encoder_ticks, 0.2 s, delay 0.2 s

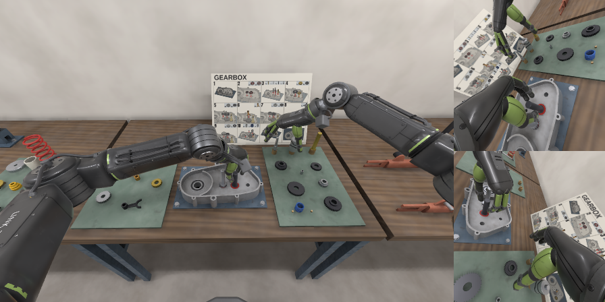R joints 82 44 -77 75 102 -64 -34, 585 -197 122, 0 0 -100, 50 87 0, 96, tips 15 -12 123, 21 106 124, 4 106 125, -13 107 122, -28 104 102. L joints 74 24 -78 103 54 -68 41, 483 -31 78, -2 -1 -100, -77 63 1, 30, tips 15 -24 124, 24 -69 125, 6 -69 125, -10 -41 63, -21 -39 57. Torso joints 331. Base. Head 0 43. Camera 106 -1 536, 73 0 -68, 0 -100 0
2984,2543,1171,2899,3209,1319,1665,96,15,-12,123,21,106,124,4,106,125,-13,107,122,-28,104,102,2884,2319,1155,3220,2664,1273,2511,30,15,-24,124,24,-69,125,6,-69,125,-10,-41,63,-21,-39,57,331,0,0,2048,2048,2538

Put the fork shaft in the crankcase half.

2985,2543,1171,2899,3209,1319,1665,96,15,-12,123,21,106,124,4,106,125,-13,104,122,-28,104,102,2886,2318,1157,3220,2666,1270,2511,34,15,-23,124,24,-71,125,6,-71,125,-10,-40,65,-22,-39,59,331,0,0,2048,2049,2538
